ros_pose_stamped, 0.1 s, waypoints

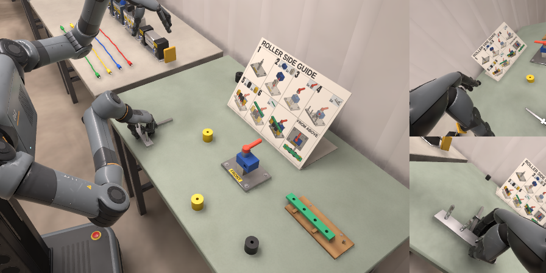R 444 118 17, -1 0 -100, 96 28 -1, 25, tips 17 25 124, 25 66 125, 6 66 125, -13 40 66. L 542 270 338, 0 0 -100, -100 0 0, 96, tips 17 13 122, 29 -106 123, 6 -107 125, -18 -107 121. Base. Camera 393 -832 892, 21 69 -70, 95 -30 0
right_pose: {position: {x: 0.4444, y: 0.1177, z: 0.0166}, orientation: {x: -0.601, y: -0.799, z: 0.002, w: 0.002}}
right_gripper: {position: 0.0248}
right_thumb: {thumb_x: 0.0166, thumb_y: 0.0246, thumb_z: 0.1242}
right_index: {index_x: 0.0252, index_y: 0.0657, index_z: 0.1250}
right_middle: {middle_x: 0.0056, middle_y: 0.0661, middle_z: 0.1246}
right_ring: {ring_x: -0.0131, ring_y: 0.0400, ring_z: 0.0659}
left_pose: {position: {x: 0.5425, y: 0.2705, z: 0.3383}, orientation: {x: -0.707, y: 0.707, z: 0.000, w: 0.000}}
left_gripper: {position: 0.0960}
left_thumb: {thumb_x: 0.0169, thumb_y: 0.0126, thumb_z: 0.1220}
left_index: {index_x: 0.0291, index_y: -0.1060, index_z: 0.1235}
left_middle: {middle_x: 0.0056, middle_y: -0.1069, middle_z: 0.1246}
left_ring: {ring_x: -0.0180, ring_y: -0.1070, ring_z: 0.1210}
base: {forward: 0.0000, left: 0.0000, turn_left: 0.000}

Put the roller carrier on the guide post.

right_pose: {position: {x: 0.4452, y: 0.1164, z: 0.0155}, orientation: {x: -0.603, y: -0.798, z: -0.002, w: 0.000}}
right_gripper: {position: 0.0069}
right_thumb: {thumb_x: 0.0205, thumb_y: 0.0616, thumb_z: 0.1082}
right_index: {index_x: 0.0232, index_y: 0.0468, index_z: 0.1180}
right_middle: {middle_x: 0.0056, middle_y: 0.0481, middle_z: 0.1166}
right_ring: {ring_x: -0.0131, ring_y: 0.0398, ring_z: 0.0631}
left_pose: {position: {x: 0.5426, y: 0.2716, z: 0.3382}, orientation: {x: -0.707, y: 0.707, z: 0.000, w: 0.000}}
